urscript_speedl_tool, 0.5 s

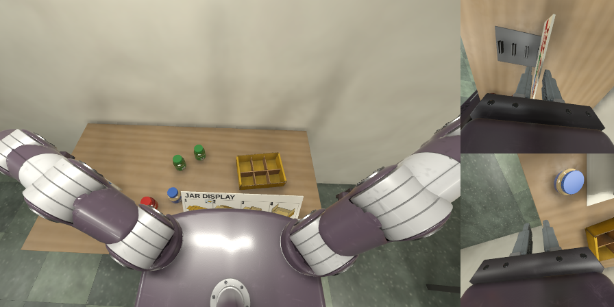R 419 745 187, 0 100 0, -98 0 18, 24. L -625 728 319, 1 100 0, 4 0 100, 24. Base. Camera 905, 0 86 51, 100 0 0

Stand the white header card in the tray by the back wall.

speedl(in_tool([0.000, 0.000, 0.000, 0.00, 0.00, 0.00]), a=5) # right
rq_move(189) # right
speedl(in_tool([0.002, 0.000, 0.018, 0.00, 0.00, 0.01]), a=5) # left
rq_move(190) # left
set_base([0.000, 0.000, 0.000])
